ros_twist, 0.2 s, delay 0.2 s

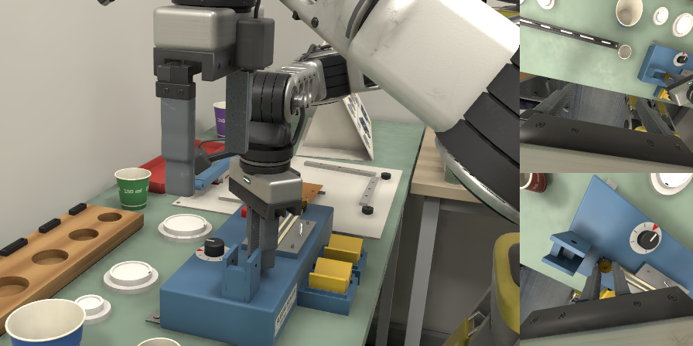R 331 148 906, 0 0 -100, 72 -70 0, 21. L 303 394 1112, 0 0 -100, 0 -100 0, 110. Base. Camera 122 837 1261, 28 -90 -32, -95 -31 4

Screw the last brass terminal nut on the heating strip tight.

right_twist: {linear: {x: 0.000, y: -0.002, z: 0.000}, angular: {x: 0.00, y: 0.00, z: -0.02}}
right_gripper: {position: 0.036}
left_twist: {linear: {x: 0.000, y: 0.000, z: 0.000}, angular: {x: 0.00, y: 0.00, z: 0.00}}
left_gripper: {position: 0.110}
cmd_vel: {linear: {x: 0.000, y: 0.000}, angular: {z: 0.00}}
